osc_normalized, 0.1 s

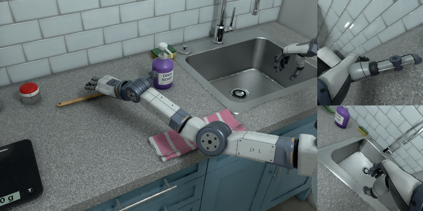R 427 -71 87, 8 2 -100, 98 18 8, 40, tips 15 19 124, 21 74 126, 4 74 125, -12 75 122, -28 77 109. L 673 509 11, 42 12 -90, -82 -37 -43, 96, tips 120 1 48, 22 -112 122, 4 -117 124, -14 -121 116, -31 -111 97. Camera -153 733 659, 69 -36 -63, -46 -89 1

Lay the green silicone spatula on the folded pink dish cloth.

[0.000, 0.000, 0.000, 0.000, 0.000, 0.000, 0.16, 0.000, 0.000, 0.000, 0.000, 0.000, 0.000, 0.000, 0.000, 0.000, 0.000, 0.000, 0.000, 0.000, 0.000, 0.000, 0.000, -0.001, -0.025, 0.000, 0.000, 0.000, -1.00, 0.000, 0.000, 0.000, 0.000, 0.000, 0.000, 0.000, 0.000, 0.000, 0.000, 0.000, 0.000, 0.000, 0.000, 0.000]
